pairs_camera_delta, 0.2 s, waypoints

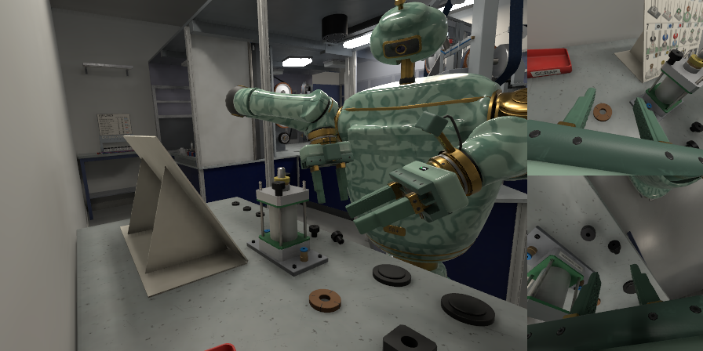R 157 48 636, 13 98 -13, 98 -11 19, 45. L 141 60 410, -87 45 19, 12 -18 98, 57. Base. Camera 1125, -5 -98 -18

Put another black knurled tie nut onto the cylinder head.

R: position x=+2 y=+34 z=+13 rotation rx=-2.4 ry=-6.0 rz=+0.2 | L: position x=+0 y=+0 z=+0 | base forward=+0 left=+0 turn_left=+0.0
